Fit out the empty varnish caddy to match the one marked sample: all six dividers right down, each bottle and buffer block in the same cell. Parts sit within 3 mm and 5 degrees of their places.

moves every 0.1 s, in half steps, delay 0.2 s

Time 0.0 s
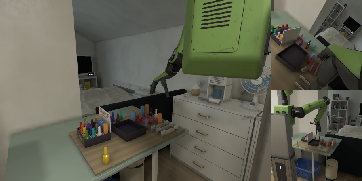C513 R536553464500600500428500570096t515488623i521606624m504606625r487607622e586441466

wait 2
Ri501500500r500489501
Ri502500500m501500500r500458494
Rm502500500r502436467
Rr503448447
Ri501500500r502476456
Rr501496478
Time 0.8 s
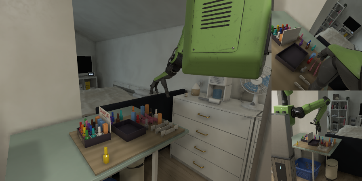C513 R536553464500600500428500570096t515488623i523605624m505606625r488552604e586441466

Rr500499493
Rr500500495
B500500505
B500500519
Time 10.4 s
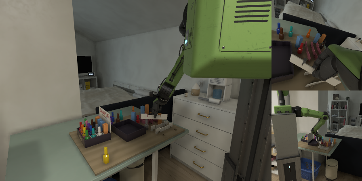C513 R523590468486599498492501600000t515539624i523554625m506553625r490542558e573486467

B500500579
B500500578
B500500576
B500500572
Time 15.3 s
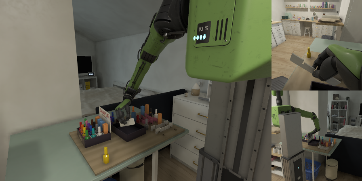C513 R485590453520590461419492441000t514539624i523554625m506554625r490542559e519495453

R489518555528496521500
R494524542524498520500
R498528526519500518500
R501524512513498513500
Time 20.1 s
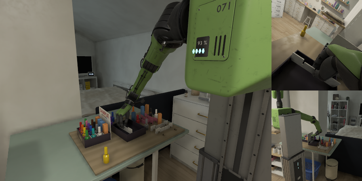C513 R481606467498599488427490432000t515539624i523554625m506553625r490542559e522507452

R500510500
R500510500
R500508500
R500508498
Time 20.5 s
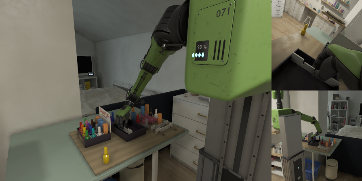C513 R481608467498599488427490432000t515539624i523554625m506553625r490542559e522509452

R500508498
R500508500e500508500
R500508500
R500506500
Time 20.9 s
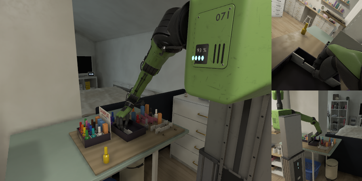C513 R481610467498599488427490432000t515539624i523554625m506553625r490542559e522511452

R500504500
hold
hold
hold
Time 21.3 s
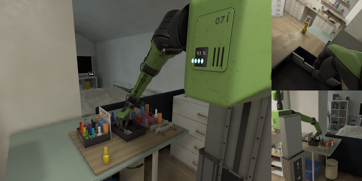C513 R481611467497599488427490432000t515539624i523554625m506553625r490542559e522512452

hold
Rt500502499i500499500m500498499
Rt500499500i500499500m500499500
Rt500498500i500502500m500502500
Rt500497500i500503500m500503500
Rt500497500i500505500m500505500
Rt500497500m500506500r500500501
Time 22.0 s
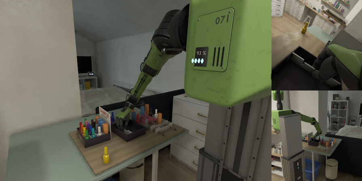C513 R481611467497599488427490432004t515537624i523556625m506554625r490542559e522512452

Rr500499504
hold
R498496498498498502500m500505501
R498488498496492504500
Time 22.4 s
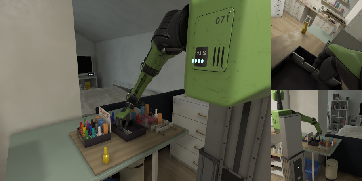C513 R482611467497599488427490432010t514534624i523559625m506558624r490541562e522512452

R498476500495488506500m500505501
R500466502493484505500m500504501
R500454500492478505500t500494500i500506500m500506500r500500502
R498440504490474503500m500504500
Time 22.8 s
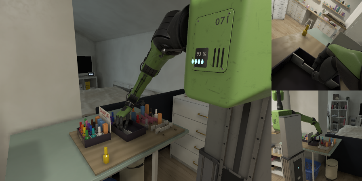C513 R481606467495599484433485427012t515534624i523559625m506563625r490541563e521511452

R495428506488472501500m500502500r500500502
R494424503488468501500
R494422501488468501500r500500501
R498420500486470499500
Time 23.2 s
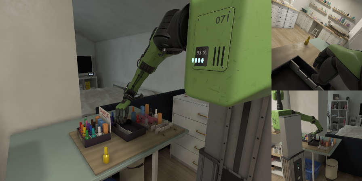C513 R480594468496597477448478417023t514528624i523565625m506566625r490541565e515506453

R500426500486472497500
R502438498488476497500
R504452498492482499500
R504466496494488499500
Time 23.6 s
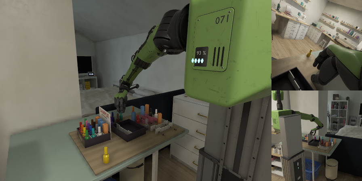C513 R480576468504594467469470410023t514528624i523565625m506566625r490541566e508501453

R504480496496492500500
hold
hold
R500500500
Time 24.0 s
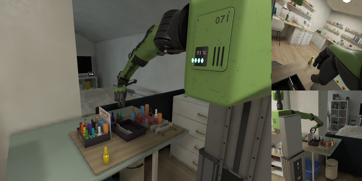C513 R481571467506593465475467409023t514528624i523565625m506566625r490541566e506499453

hold
B503500500
B512500498
B524500494
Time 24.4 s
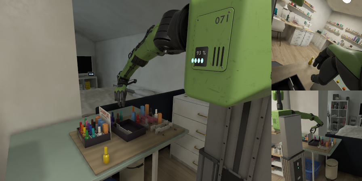C513 R481571467506593465475467409023t514528624i523565625m506566625r490541566e506499453

R494500495500500498500 B537500490
R492500495 B547499488
B555499486
B560499486
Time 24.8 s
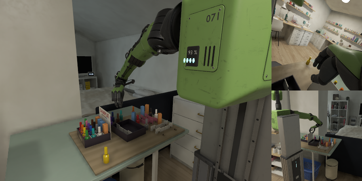C513 R471571462506593464472467410023t514528624i523565625m506566625r490541566e496499447

B562499486
B561499485
B557499486
B551499488
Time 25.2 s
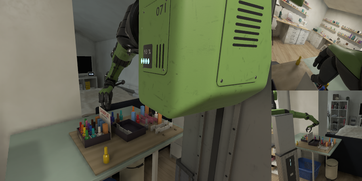C513 R454571455504593464469467411023t514528624i523565625m506566625r490541566e477499438

B543500490
B532500493
B520500495
B508500497
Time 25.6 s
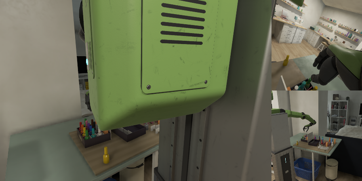C513 R439571449503593464466468412023t514528624i523565625m506566625r490541566e462499432

B501500494
B499500484
B499500473
R500500500 B500500464
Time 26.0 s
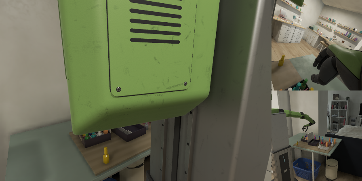C513 R440571450502593464463467413023t514528624i523565625m506566625r490541566e463499432

B500500455
R502500500 B500500446
B500500439
R504500500 B500500433
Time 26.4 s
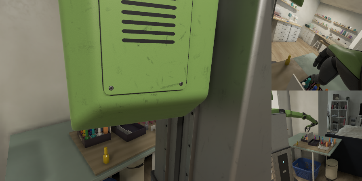C513 R458571458498593464452468419023t514528624i523565625m506566625r490541566e479499437

B500500429
B500500425
B500500423
R502498500 B500500421
